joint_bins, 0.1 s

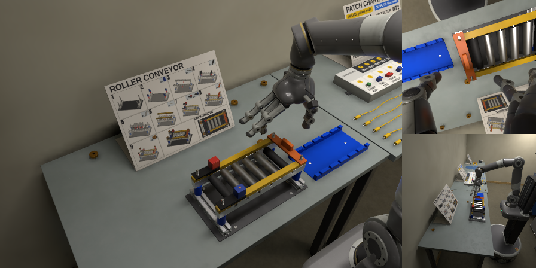R joints 20 4 7 112 -18 77 -108, 487 -74 989, 0 7 -100, 30 95 7, 119, tips 0 -75 176, 30 124 157, 0 68 178, -30 125 157. Torso joints 630. Base. Camera -20 523 1635, 64 -38 -67, -52 -85 -1

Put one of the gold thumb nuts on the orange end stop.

127 130 128 126 127 128 143 173 128 130 128 128 128 128 128 125 128 128 128 128 128 128 128 128
